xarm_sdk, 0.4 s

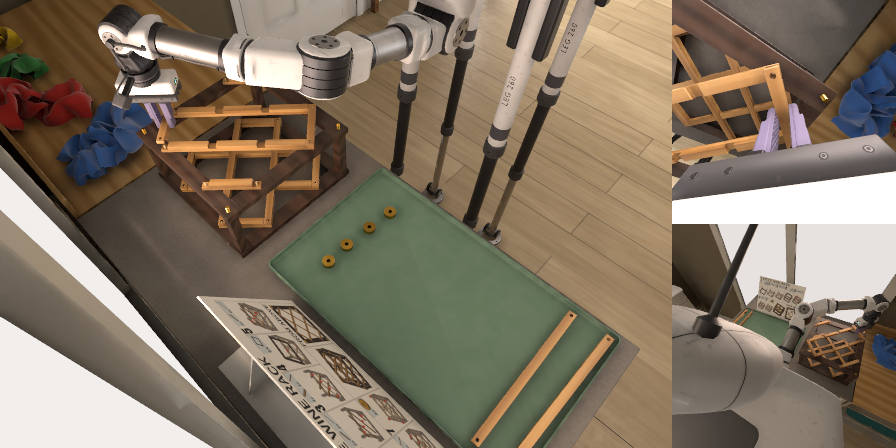R 783 -291 193, 0 0 -100, 71 -71 0, 15. Base. Camera 1024 527 934, -35 -41 -84, -72 70 -4
arm.set_servo_cartesian([783.1, -290.6, 193.1, 179.8, 0.0, 45.1])
arm.set_gripper_position(117)
base.move(0.0, 0.0, 0.0)

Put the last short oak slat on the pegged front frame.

arm.set_servo_cartesian([783.5, -290.1, 178.2, 179.9, 0.0, 45.1])
arm.set_gripper_position(2)
